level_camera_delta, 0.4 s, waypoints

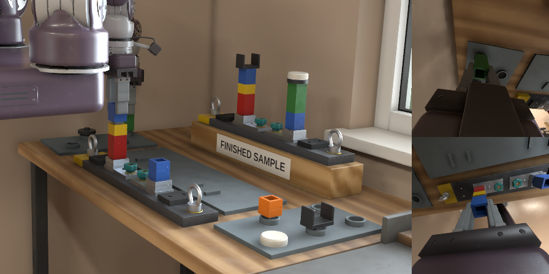R -190 282 1529, 0 100 0, 55 0 -84, 32. L -213 361 1933, 0 100 -1, 48 -1 -88, 31. Base. Camera 448, 1 22 98, 100 -4 0

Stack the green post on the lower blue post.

R500506500500500500515 L500500500501500500469 B500500500
